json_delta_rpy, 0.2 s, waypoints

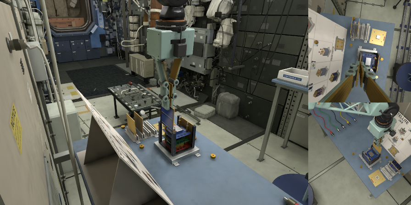R 911 -272 1040, 0 -5 -100, -100 0 0, 1. Camera 1262 250 1327, -45 -79 -42, -87 50 -1

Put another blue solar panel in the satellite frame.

{"arm": {"position": {"x": -0.6, "y": 1.4, "z": -0.5}, "rotation": {"roll": 0.0, "pitch": 0.0, "yaw": 0.1}, "grip": 0.00}}
